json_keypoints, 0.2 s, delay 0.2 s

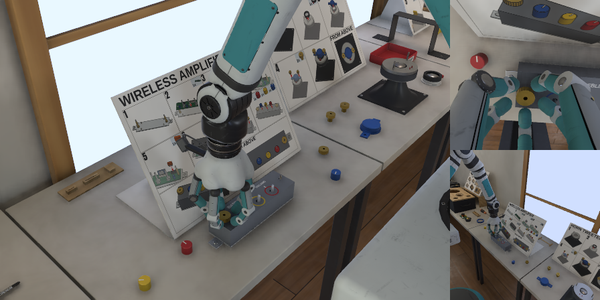R 483 47 867, 0 0 -100, -76 -65 0, 35, tips 0 -25 147, 24 -8 146, 15 21 146, -15 20 147, -25 -8 146. Base. Camera 14 549 1505, 55 -60 -58, -73 -68 0
{"arm": {"points": [482.6, 46.9, 986.9, 503.7, 64.7, 866.9, 462.2, 28.9, 866.8], "thumb": [0.0, -25.0, 146.8], "index": [24.4, -7.6, 146.5], "middle": [15.4, 20.7, 146.4], "ring": [-14.9, 20.4, 146.6], "little": [-24.6, -8.2, 146.4]}, "base": [0.0, 0.0, 0.000]}

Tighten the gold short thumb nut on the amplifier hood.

{"arm": {"points": [482.2, 46.7, 986.9, 483.1, 73.8, 866.8, 481.6, 19.0, 866.9], "index": [24.1, -7.7, 147.2], "middle": [15.5, 20.8, 146.4], "ring": [-15.4, 20.4, 146.2], "little": [-24.7, -8.3, 146.4]}, "base": [0.2, 0.0, 0.000]}
